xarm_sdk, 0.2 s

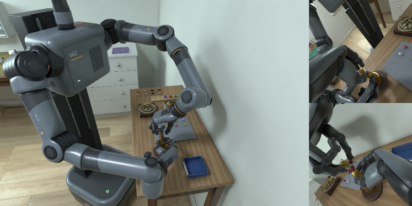R 501 -26 838, -66 70 -26, 73 69 0, 16, tips 17 29 123, 25 61 124, 6 62 124, -14 43 57. L 494 -21 900, 0 -1 -100, 96 28 0, 22, tips 17 -28 123, 25 -66 124, 6 -66 125, -13 -40 67. Base. Camera 709 -512 1441, -37 72 -59, 89 45 0
right.set_servo_cartesian([501.0, -26.4, 838.3, -179.9, -75.2, 133.3])
right.set_gripper_position(137)
right.move_thumb(16.7, 29.1, 123.3)
right.move_index(24.8, 60.8, 124.2)
right.move_middle(5.6, 61.5, 123.9)
right.move_ring(-13.5, 42.8, 56.7)
left.set_servo_cartesian([493.7, -21.2, 899.6, 179.9, 0.5, 106.3])
left.set_gripper_position(196)
left.move_thumb(16.6, -27.6, 123.4)
left.move_index(25.3, -66.0, 124.2)
left.move_middle(5.6, -66.3, 124.8)
left.move_ring(-13.1, -40.0, 66.6)
base.move(0.0, 0.0, 0.0)

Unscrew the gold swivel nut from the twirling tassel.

right.set_servo_cartesian([500.9, -26.2, 837.6, -180.0, -75.2, 133.3])
right.set_gripper_position(6)
right.move_thumb(19.8, 59.4, 111.2)
right.move_index(23.7, 46.7, 119.0)
right.move_middle(5.6, 43.0, 114.4)
right.move_ring(-13.5, 42.8, 56.8)
left.set_servo_cartesian([494.2, -21.8, 899.5, 180.1, 0.1, 81.3])
left.set_gripper_position(198)
left.move_thumb(16.7, -27.0, 123.6)
left.move_index(25.7, -66.1, 124.2)
left.move_middle(5.6, -67.1, 123.9)
left.move_ring(-13.3, -39.9, 66.7)
